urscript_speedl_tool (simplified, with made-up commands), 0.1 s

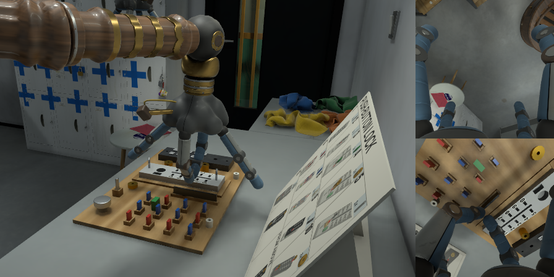R -24 332 681, -6 100 2, 32 0 95, 2, tips 0 -12 176, 142 0 161, 0 9 175, -142 0 161. L -260 118 1331, 0 100 0, -7 0 -100, 195, tips 0 110 179, 110 0 179, 0 -110 179, -110 0 179. Camera 402, 1 34 94, 100 -3 0

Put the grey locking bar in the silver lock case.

right: speedl(in_tool([-0.006, -0.001, 0.035, 0.00, 0.00, 0.00]), a=5)
right: rq_move(241)
right: set_thumb([0.000, 0.000, 0.000])
right: set_index([0.000, 0.000, 0.000])
right: set_middle([0.000, 0.000, 0.000])
right: set_ring([0.000, 0.000, 0.000])
left: speedl(in_tool([0.000, 0.000, 0.000, 0.00, 0.00, 0.00]), a=5)
left: rq_move(0)
left: set_thumb([0.000, 0.000, 0.000])
left: set_index([0.000, 0.000, 0.000])
left: set_middle([0.000, 0.000, 0.000])
left: set_ring([0.000, 0.000, 0.000])
